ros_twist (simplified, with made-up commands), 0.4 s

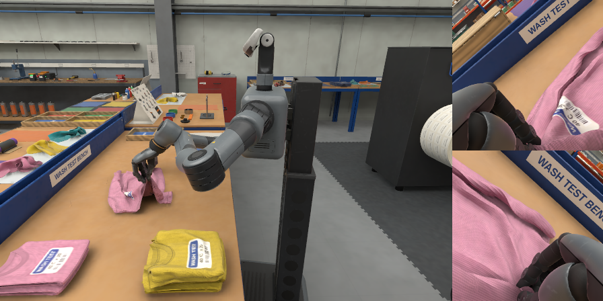R 604 -93 18, 0 0 -100, 95 30 0, 0, tips 18 45 120, 25 60 125, 6 59 124, -13 53 121. L 488 200 128, 0 0 -100, -98 -18 0, 0, tips 15 -39 124, 24 -52 125, 6 -52 126, -13 -47 121. Base. Camera 29 1125 606, 14 -93 -35, -99 -15 1

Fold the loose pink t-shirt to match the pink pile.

right_twist: {linear: {x: -0.009, y: 0.000, z: 0.050}, angular: {x: 0.00, y: 0.00, z: 0.00}}
right_gripper: {position: 0.000}
right_thumb: {thumb_x: 0.000, thumb_y: 0.002, thumb_z: -0.002}
right_index: {index_x: 0.000, index_y: -0.003, index_z: -0.002}
right_middle: {middle_x: 0.000, middle_y: -0.003, middle_z: -0.001}
right_ring: {ring_x: 0.000, ring_y: 0.000, ring_z: 0.000}
left_twist: {linear: {x: -0.006, y: 0.039, z: 0.008}, angular: {x: 0.00, y: 0.00, z: 0.00}}
left_gripper: {position: 0.000}
left_thumb: {thumb_x: 0.000, thumb_y: 0.000, thumb_z: 0.000}
left_index: {index_x: 0.000, index_y: 0.000, index_z: 0.000}
left_middle: {middle_x: 0.000, middle_y: 0.000, middle_z: 0.000}
left_ring: {ring_x: 0.000, ring_y: 0.000, ring_z: 0.000}
cmd_vel: {linear: {x: 0.000, y: 0.000}, angular: {z: 0.000}}
